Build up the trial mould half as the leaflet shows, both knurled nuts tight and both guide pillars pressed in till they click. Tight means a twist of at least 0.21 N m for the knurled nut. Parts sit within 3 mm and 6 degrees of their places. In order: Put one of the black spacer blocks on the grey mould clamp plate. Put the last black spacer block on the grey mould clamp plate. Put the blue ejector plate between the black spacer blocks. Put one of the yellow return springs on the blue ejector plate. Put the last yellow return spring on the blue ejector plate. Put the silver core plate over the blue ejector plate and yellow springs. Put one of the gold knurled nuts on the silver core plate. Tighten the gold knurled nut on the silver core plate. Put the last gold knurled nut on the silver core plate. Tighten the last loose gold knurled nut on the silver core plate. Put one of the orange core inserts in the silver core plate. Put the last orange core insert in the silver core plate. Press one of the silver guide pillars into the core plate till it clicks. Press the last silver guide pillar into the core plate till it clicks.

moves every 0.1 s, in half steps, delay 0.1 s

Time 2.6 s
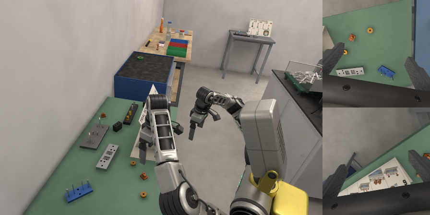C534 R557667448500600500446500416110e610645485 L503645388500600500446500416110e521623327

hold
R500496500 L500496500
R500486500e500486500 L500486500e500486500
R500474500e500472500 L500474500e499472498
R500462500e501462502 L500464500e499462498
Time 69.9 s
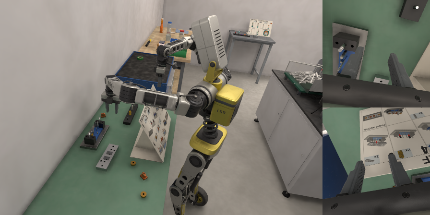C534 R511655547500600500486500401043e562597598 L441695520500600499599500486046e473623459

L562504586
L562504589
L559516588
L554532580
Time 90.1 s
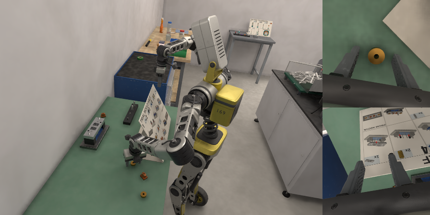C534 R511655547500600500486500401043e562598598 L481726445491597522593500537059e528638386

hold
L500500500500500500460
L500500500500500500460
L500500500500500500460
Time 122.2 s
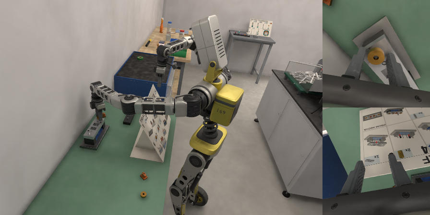C534 R511655547500600500486500401043e562597598 L420705514500600500564500423038e473644465

L500500500500402500500
L500500500500402500500
L500500500500400500500
L500500500500422500462
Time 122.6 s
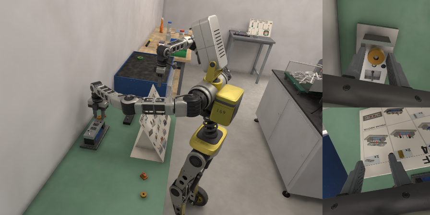C534 R511655547500600500486500401043e562597598 L420705514500600499599500486038e474644466

L500500500500464500500
L500500500500492500500
hold
L500500500500522500500
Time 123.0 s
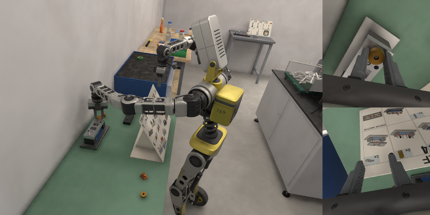C534 R511655547500600500486500401043e562597598 L420705514500600499598500521027e474644466

L500500500500562500500
L500502500500588500500
L500502500500598500500
L500502500500598500500
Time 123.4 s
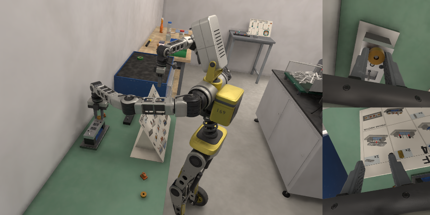C534 R511655547500600500486500401043e562597598 L420705514500600499598500483027e474644466

L500502500500598500500
L500502500500598500500
L500502500500600500500
L500502500500600500500
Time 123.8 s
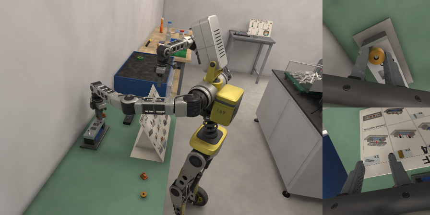C534 R511655547500600500486500401043e562597598 L420705514499600500561500421027e474644466

L500502500500598500500
L500502500500598500500
L500502500500598500500
L500502500499576498500
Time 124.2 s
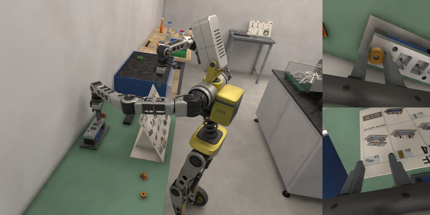C534 R511655547500600500486500401043e562597598 L420705514499600500492500400027e473644465

L500502500499538498500
hold
hold
L500502500500500500515
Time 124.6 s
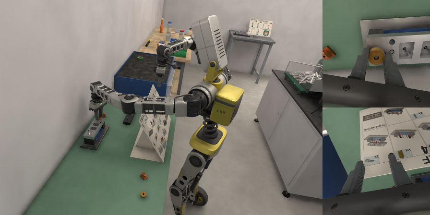C534 R511655547500600500486500401043e562597598 L420705514500600500458500409027e473644466

L500502500500500500511
hold
hold
L500498500500492500500
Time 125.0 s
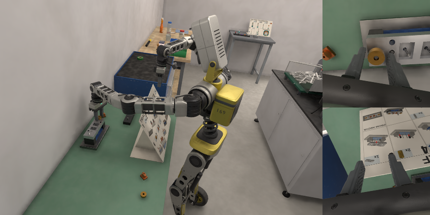C534 R511655547500600500486500401043e562597598 L420706514500600500458500409038e474644466

L500500500500458500500
L500500500500422500500
L500500500500406500500
L500498500500402500500
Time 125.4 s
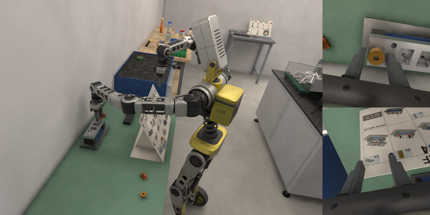C534 R511655547500600500486500401043e562597598 L420706514500600500487500401038e474644466

L500500500500402500500
L500500500501402502500
L500500500501402502500
L500500500500402500500
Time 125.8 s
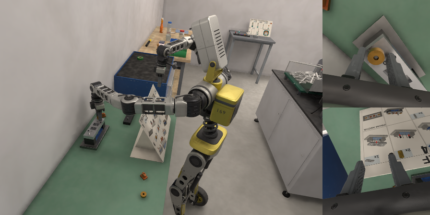C534 R511655547500600500486500401043e562597598 L420705514500600500557500418038e474644465

L500500500500400500500
L500500500500400500500
L500500500500402500500
L500502500500410500462
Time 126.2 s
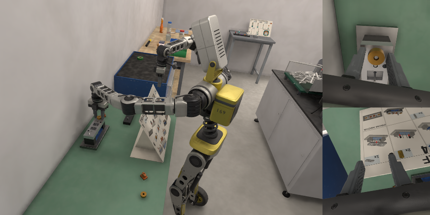C534 R511655547500600500486500401043e562597598 L420705514500600500597500478038e474644465

L500500500500442500500
L500500500
hold
L500500500500508500500
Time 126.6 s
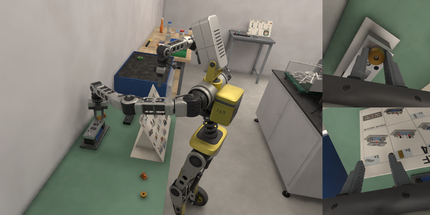C534 R511655547500600500486500401043e562597598 L420706514500600500598500521028e474645466

L500500500500542500500
L500500500500578500500
L500500500500594500500
L500500500500598500500
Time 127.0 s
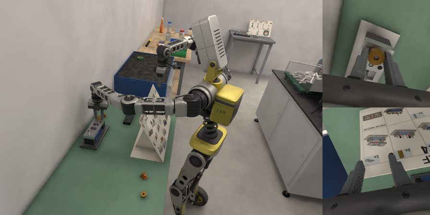C534 R511655547500600500486500401043e562597598 L420706514500600500600500491028e474644466

L500500500500598500500
L502500499500598500500
L502500499500600500500
L502500499500600500500
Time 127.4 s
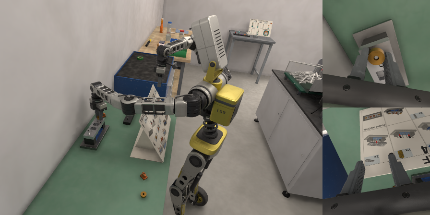C534 R511655547500600500486500401043e562597598 L420706514500600500568500427028e474644465

L500500500500598500500
L500500500500598500500
L500500500500598500500
L500500500500592500500
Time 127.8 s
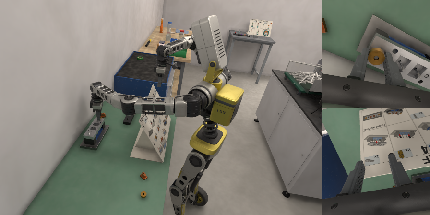C534 R511655547500600500486500401043e562597598 L420706514500600500501500400028e473644465

L500500500500558500500
hold
L500500500500504500500
hold
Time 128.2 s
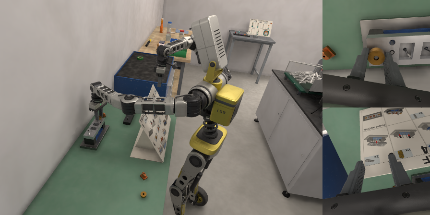C534 R511655547500600500486500401043e562597598 L420706514500600500458500409028e473644466

hold
L500500500500498500515
L500500500500498500510
L500500500500500500500
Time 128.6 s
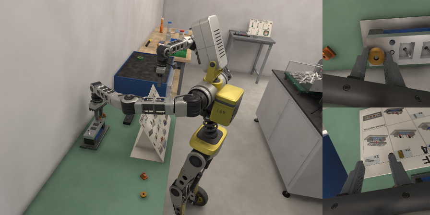C534 R511655547500600500486500401043e562597598 L420706514500600500458500409033e473644466

hold
L500500500500494500500
L500500500500458500500
L500500500500422500500
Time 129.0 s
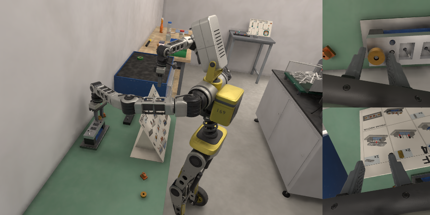C534 R511655547500600500486500401043e562597598 L420706514500600500460500408038e473644466

L500500500500406500500
L500500500500402500500
L500500500500402500500
L500500500500402500500
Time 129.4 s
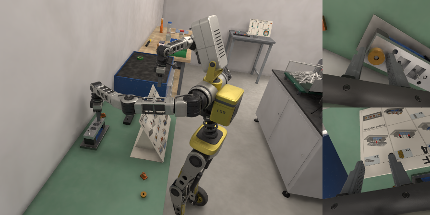C534 R511655547500600500486500401043e562597598 L420706514500600500523500403038e474644466

L500500500500400500500
L500500500500400500500
L500500500500402500500
L500500500500402500500
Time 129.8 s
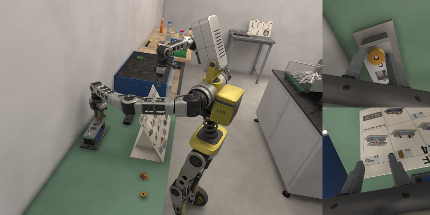C534 R511655547500600500486500401043e562597598 L420706514500600500583500444038e474644466

L500500500500402500500
L501500502500408500462
L501500502500442500500
L500500500
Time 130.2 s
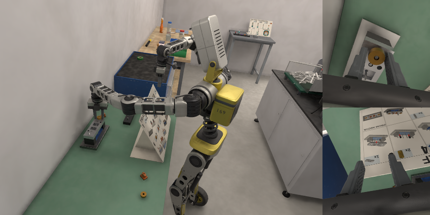C534 R511655547500600500486500401043e562597598 L420706514500600500600500504033e474645466

hold
L500500500500508500500
L500500500500542500500
L500500500500578500500
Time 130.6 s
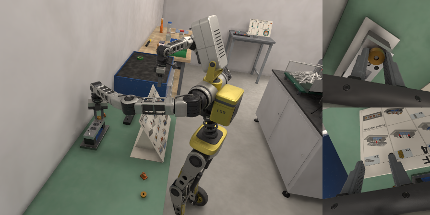C534 R511655547500600500486500401043e562597598 L420706514500600500598500519026e474645466

L500500500500594500500
L500500500500598500500
L500500500500598500500
L500500500500598500500
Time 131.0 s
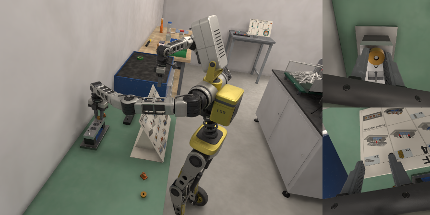C534 R511655547500600500486500401043e562597598 L420706514500600500594500465026e474644466

L500500500500598500500
L500498500500598500500
L500498500500600500500
L500498500500600500500
